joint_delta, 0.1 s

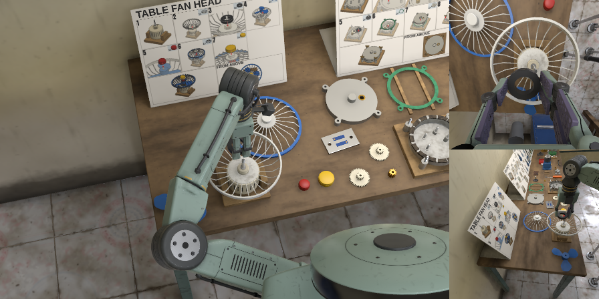R joints -74 113 74 107 -116 -97 -129, 647 114 201, 0 0 -100, -100 -1 0, 51. Torso joints 618. Base. Camera -59 290 1488, 47 -9 -88, -22 -97 -2

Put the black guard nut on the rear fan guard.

R502499502497500499501492 B476491500
